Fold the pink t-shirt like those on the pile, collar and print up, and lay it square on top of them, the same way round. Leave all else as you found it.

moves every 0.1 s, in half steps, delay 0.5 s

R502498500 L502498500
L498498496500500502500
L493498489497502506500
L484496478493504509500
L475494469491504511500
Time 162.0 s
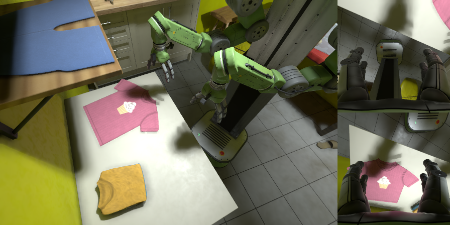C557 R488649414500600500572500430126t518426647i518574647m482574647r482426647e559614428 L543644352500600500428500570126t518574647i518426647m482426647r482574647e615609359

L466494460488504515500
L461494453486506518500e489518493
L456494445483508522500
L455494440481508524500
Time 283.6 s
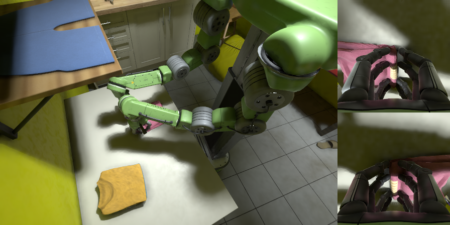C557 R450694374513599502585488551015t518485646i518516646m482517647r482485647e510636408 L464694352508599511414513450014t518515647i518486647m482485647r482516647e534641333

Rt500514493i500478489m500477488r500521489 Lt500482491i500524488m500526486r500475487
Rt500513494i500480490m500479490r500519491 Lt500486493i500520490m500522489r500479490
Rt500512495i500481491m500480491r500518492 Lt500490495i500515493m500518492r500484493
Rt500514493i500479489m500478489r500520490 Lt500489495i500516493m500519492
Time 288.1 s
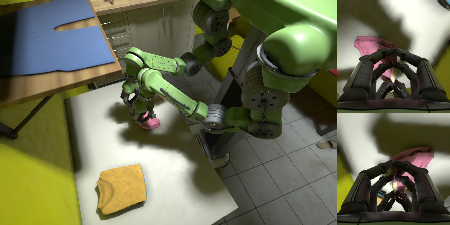C557 R450665374476595480583531547000t518492645i518508644m482509644r482493644e529638417 L464665352471595489419469450000t518509645i518494643m482492644r482508644e549638334

R496452498490502517500 L498452498490498517500
R496454496490500517500 L498452496490498517500
R497456490490500515500 L499454490490498515500m500536475
R498460486492502515500 L500460486490500515500
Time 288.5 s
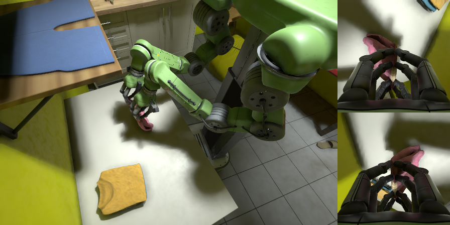C557 R451655374464590473578544544000t518492645i518508644m482509644r482493644e533639419 L464656351460590482424456452000t518509645i518494643m482492644r482508644e550637335

R500464484492502513500 L500464486492500513500
R502470486493500511500 L501468488493500511500
R503478492495500509500 L501476490495498507500
R502484496 L501484492495498505500i500533477
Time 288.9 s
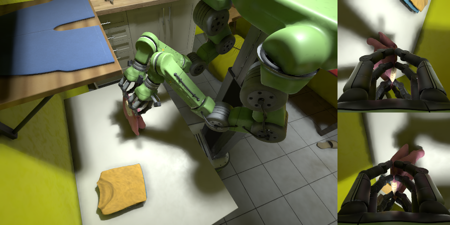C557 R449646373454583468573556539000t518492645i518508644m482509644r482493644e534640420 L463645350450583476430444455000t518509645i518494643m482492644r482509645e552635335

R502492498498500504500
hold
hold
hold
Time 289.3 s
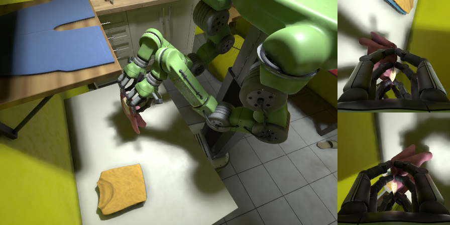C557 R449639370447577464568564536000t518492645i518507644m482509644r482493644e534641420 L462638347443577471435436458000t518509645i518494643m482492644r482509645e553635335

hold
hold
hold
hold
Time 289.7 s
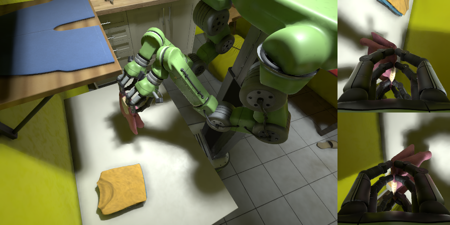C557 R449637370445575463567566535000t518492645i518507644m482508644r482493644e534641420 L462637347442576470436435459000t518509645i518494643m482492644r482509645e553635335

hold
hold
hold
hold
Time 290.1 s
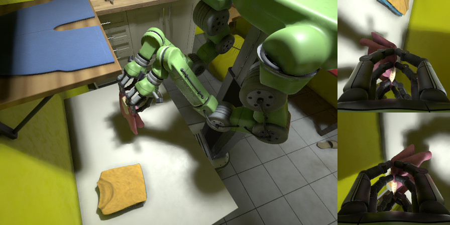C557 R449637370445575463567566535000t518492645i518507644m482508644r482493644e534641420 L462637347442576470436435459000t518509645i518494643m482492644r482509645e553635335

hold
hold
hold
B498507507
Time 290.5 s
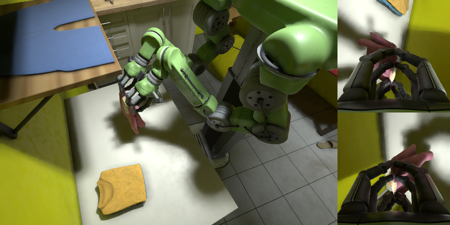C557 R449637370445575463567566535000t518492645i518507644m482508644r482493644e534641420 L462637347442576470436435459000t518509645i518494643m482492644r482509645e553635335

B494520521
B489534536
L510496485 B487541543
B488538539
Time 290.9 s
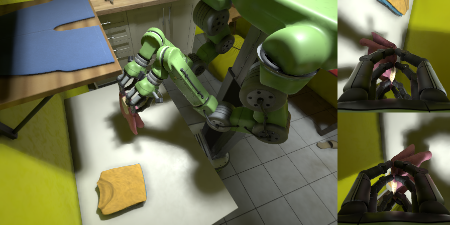C557 R449637370445575463567566535000t518492645i518507644m482508644r482493644e534641420 L462637347442576470436435459000t518509645i518494643m482492644r482509645e553635335

R504496496502500500500 B492525525
R494500513
hold
hold
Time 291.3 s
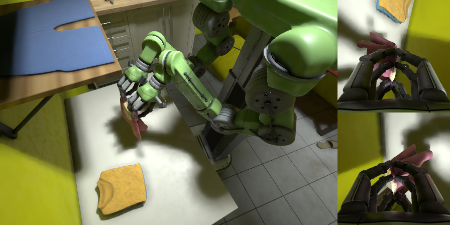C557 R454638354448575459564566539000t518492645i518507644m482508644r482493644e538641406 L469637332445576465439435455000t518509645i518494643m482492644r482509645e564635323

hold
hold
L512498487502500502500
hold
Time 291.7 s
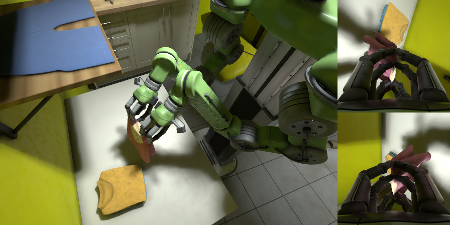C557 R463637336450575457561566544000t519492645i518507644m482508644r482493644e540641399 L479637315446576463443435450000t518509645i518494643m482492644r482509645e569635318

hold
L497500506
hold
hold
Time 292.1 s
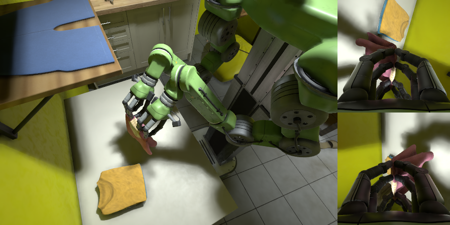C557 R461637339451575456562565544000t519492645i518507644m482508644r482493644e540641399 L477637318446576463442435451000t518509645i518494643m482492644r482509645e569635318

L504498498
hold
R504498498
R509498495500502500500 L509498493500502500500
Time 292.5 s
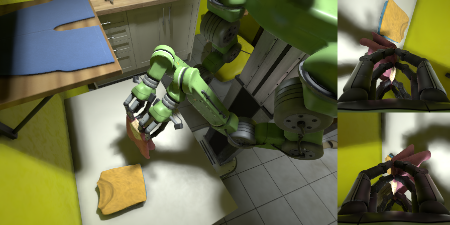C557 R461637338451575456562565544000t519492645i518507644m482508644r482493644e540641399 L477637317446576463442435451000t518509645i518494643m482492644r482509645e569635317

R518498486500504500500 L516498484500504502500
R529496473500506502500e504498498 L526498469500506502500e524522487
R539494460500510502500 L535498456498508502500
R544492449498512502500 L539496444498512502500
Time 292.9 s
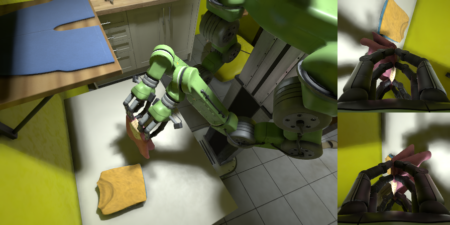C557 R461637338451575457562566544000t519492645i518507644m482508644r482493644e540641399 L478637317446576463443435451000t518509645i518494643m482492644r482509645e569635317

R545492441498514502500 L536494434498514502500
R539494440498514502500 L530494433498514502500
R535492446498516504500 L521492438498514502500
R528490453498516504500 L512490445498514502500
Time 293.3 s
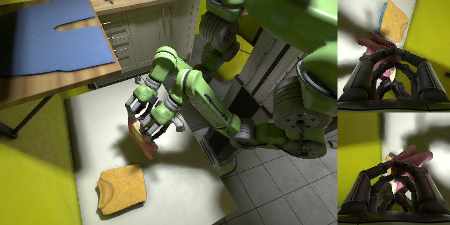C557 R465637335449575458563566542000t519492645i518507644m482508644r482493644e541641398 L481637313444575465441434453000t518509645i518494643m482492644r482509645e574638315

R521490458498514502500 L506492448498514502500
R513492459498514502500 L496492451498512502500
R507494459498512502500 L488490450498512502500
R495496453500512504500 L480492445498512504500
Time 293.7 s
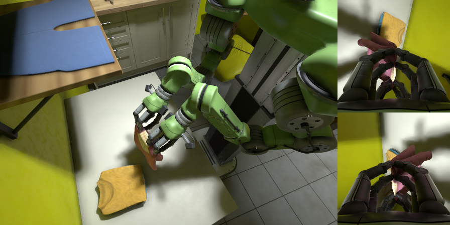C557 R473636323444574463566567534000t518492645i518507644m482508644r482493644e540640393 L488636300440574470438433460000t518509645i518494643m482493644r482509645e582641312

R484496450500512504500 L474492443498512504500
R478494451498512504500 L470494446500510504500
R473492459498510502500 L467492454500510504500
R475492469498508502500 L472494465498508504500
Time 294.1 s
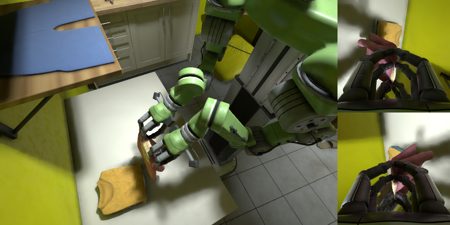C557 R477634314439573469568569526000t518492645i518507644m482508644r482493644e539638386 L487634289436573475435432467000t518509645i518494643m482493644r482509645e582642312

R478492479 L478496477498506502500
R489496491498502502500 L489498491
hold
R502498502
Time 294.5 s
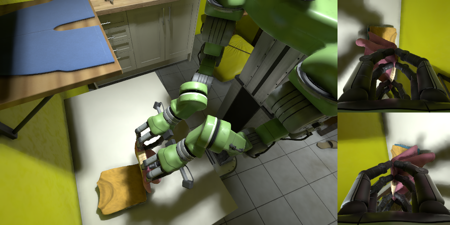C557 R473633303435571474569570520000t518492645i518507644m482508644r482493644e536635376 L482633278433572481434431472000t518509645i518494643m482493644r482509645e574642309

hold
hold
hold
L500498502
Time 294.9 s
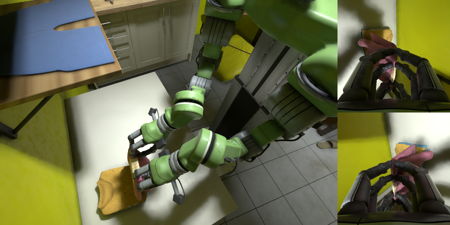C557 R469632299434571476569570517000t518492645i518507644m482508644r482493644e534633372 L477633273432571483433430475000t518509645i518494643m482493644r482509645e571641307

L500498504
hold
hold
hold
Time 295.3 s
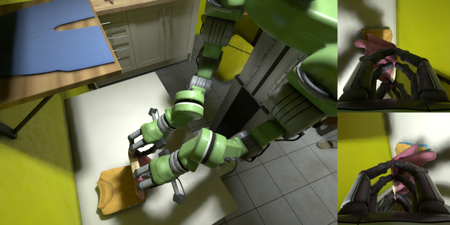C557 R470632299434571475569571517000t518492645i518507644m482508644r482493644e534633372 L477633273432571482433430475000t518509645i518494643m482493644r482509645e571641307

hold
hold
hold
L502498502500502502500
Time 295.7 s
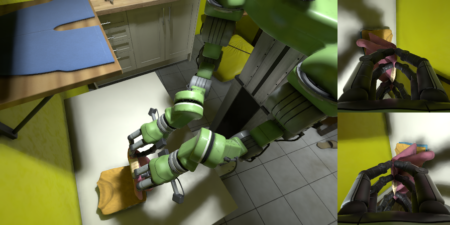C557 R469632299434571475569571517000t518492645i518507644m482508644r482493644e534634372 L477633274432571482433430475000t518509645i518494643m482493644r482509645e571641307

hold
L502500502500500500500
hold
hold
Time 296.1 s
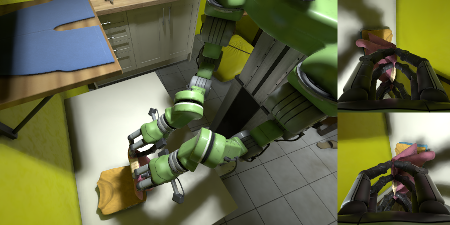C557 R469632299434571475569571517000t518492645i518507644m482508644r482493644e534634372 L477633274432571482433430475000t518509645i518494643m482493644r482509645e571641307

hold
hold
hold
hold
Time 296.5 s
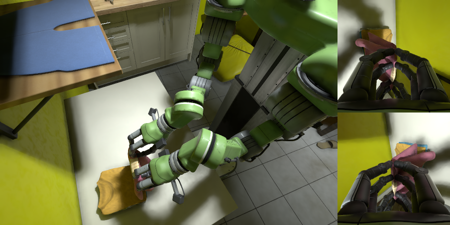C557 R469632299434571475569571517000t518492645i518507644m482508644r482493644e534634372 L477633274431571483433430475000t518509645i518494643m482493644r482509645e571642307

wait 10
R496498500 L496496500
R488498497 L488496497
R479498491 L477496493
R471498489500500502500 L469496490
R461498485 L461496487500500502500
R455500485 L455496485
R453498484498502502500 L450498484
R451500484 L448498484498502504500
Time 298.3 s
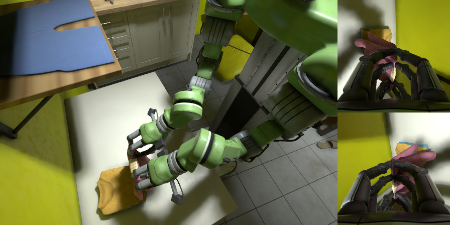C557 R468632298434571475569571517000t518492645i518507644m482508644r482493644e533633371 L475632273432571483433430475000t518509645i518494643m482493644r482509645e569641306

R450500484 L446498484
R450498484 L446496480
R450498484 L446494480
R448500484 L446496482
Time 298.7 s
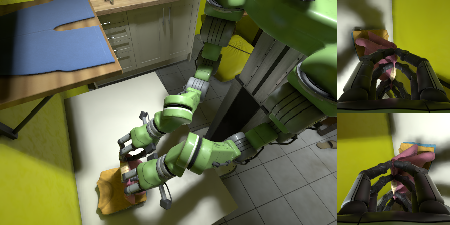C557 R459632295433570476568571517000t518492645i518507644m482508644r482493644e528632366 L466632270431571483433430475000t518509645i518494643m482493644r482509645e561639303

R443500485 L448496484
R441498485 L447498486
R443496485 L445498486
R447496486 L445498486
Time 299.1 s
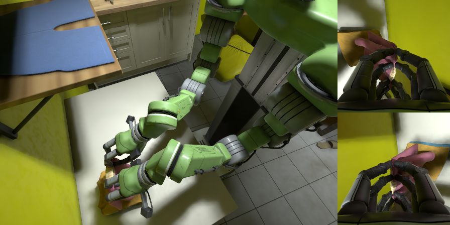C557 R448633291433570476568571517000t518492645i518507644m482508644r482493644e523629362 L455632265431570483434429476000t518509645i518494643m482493644r482509645e552637299

R449496486 L447500488
R451498486 L451502490
R451502488 L453506488
R453506490 L455508489
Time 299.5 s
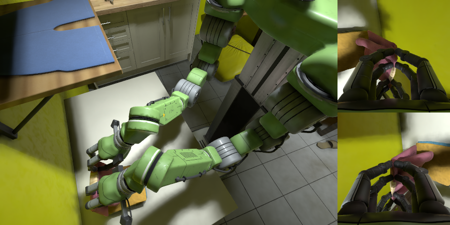C557 R436633287433570476568571517000t518492645i518507644m482508644r482493644e516625358 L443632261431570483434429476000t518509645i518494643m482493644r482509645e543633296

R457514491 L459516489
R465522492 L467522490
R478528495 L481528494
R492530499 L494530497
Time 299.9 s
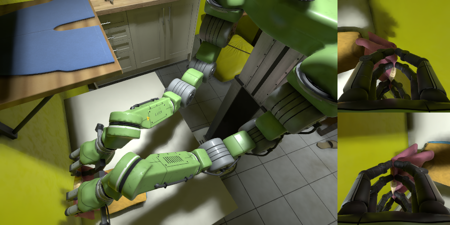C557 R425633283433570476568571516000t518492645i518507644m482508644r482493644e509621354 L432633258431570483434429476000t518509645i518494643m482493644r482509645e536629293

R502530504500500502500 L502530500
R505526505 L508526503
R515518508 L517518508
R525510511 L529510511
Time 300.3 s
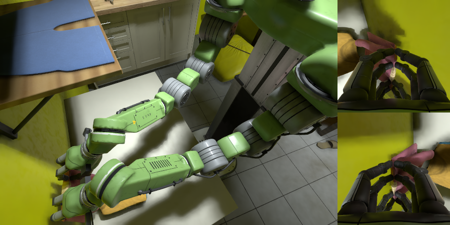C557 R416637281433570476568571517000t518492645i518507644m482508644r482493644e505619352 L424637255431570483434429476000t518509645i518494643m482493644r482509645e531628292

R539506515 L541506515e529516511
R547506516 L546504517e535516512
R549506516 L548504518e533516512
R547508516500500498500e513514508 L547506516500500498500e529514509
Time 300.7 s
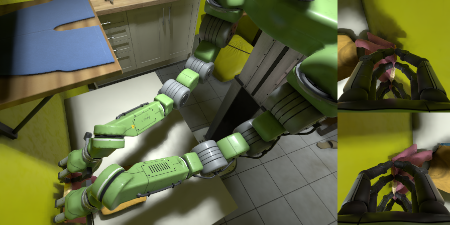C557 R416643281432570476568571517000t518492645i518507644m482508644r482493644e506622353 L424643255430570483434428476000t518509645i518494643m482493644r482509645e534632292

R545506513e523514513 L543504515500500496500e515508506
R545504513500500496500e523514513 L541504515500500496500
R541502515e519512512 L537504514e513512506
R535498512 L535502512502500498500
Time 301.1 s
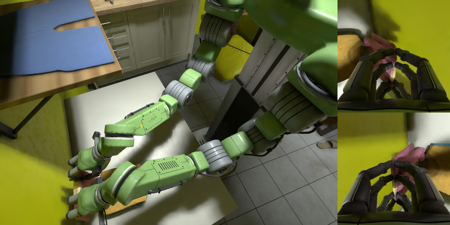C557 R424644283432569476568572517000t518492645i518507644m482508644r482493644e512627357 L432644258430569483435428476000t518509645i518494643m482493644r482509645e541636295

R527500509500500498500 L527498509
R519498508 L519498506500500498500
hold
hold
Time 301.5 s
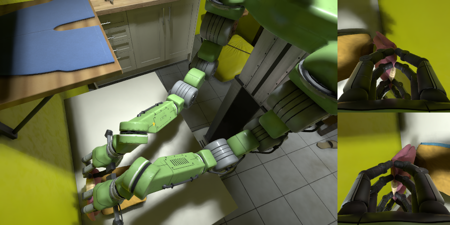C557 R433646286434571476569570517000t518492645i518507644m482508644r482493644e517630360 L441646261431571483433430476000t518509645i518494643m482493644r482509645e547639297

hold
hold
hold
R504498502500500500500
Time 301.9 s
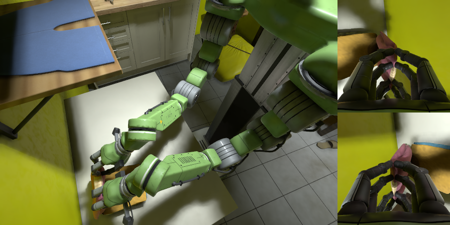C557 R438646287434571476570570517000t518492645i518507644m482508644r482493644e519632362 L446646262432572483433430476000t518509645i518494643m482493644r482509645e550640298

hold
hold
R508502503 L510502503500500498500
R515506506500500498500 L517504506
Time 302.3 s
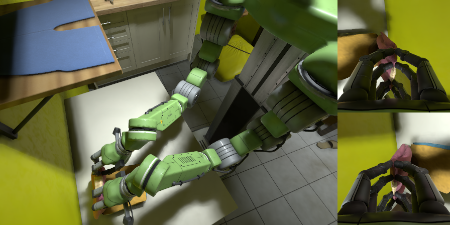C557 R438646287434572476570570517000t518492645i518507644m482508644r482493644e519631362 L445646262432572484432431476000t518509645i518494643m482493644r482509645e549640298

R525510509 L527508509500500498500
R531512510500500496500 L533512514500500496500
R537516512502500496500 L539518515
R539520515503500494500 L541522513501500494500
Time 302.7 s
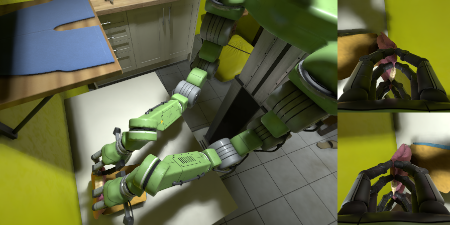C557 R439646287435572476570569517000t518492645i518507644m482508644r482493644e519632362 L446646262433572484432431475000t518509645i518494643m482493644r482509645e550640298

R541524515 L541524513503502494500
R539524515501500494500 L539524513503502494500
R539528515501500494500 L539528513501500494500
R537530514501500494500 L537532512501500494500
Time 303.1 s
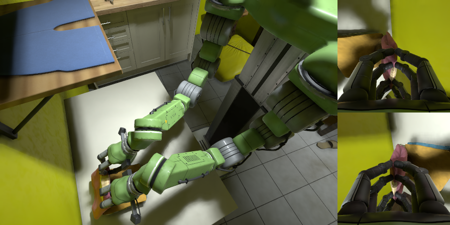C557 R445649289436573477571568518000t518492645i518507644m482508644r482493644e522634364 L452649264434574484431432475000t518509645i518494643m482493644r482509645e555642300

R537536512502500496500 L533536512
R535538510502500496500i500465476 L531538512500500496500
R531540508503500494500 L531540510501500494500
R527538509501500494500 L529542507503500494500
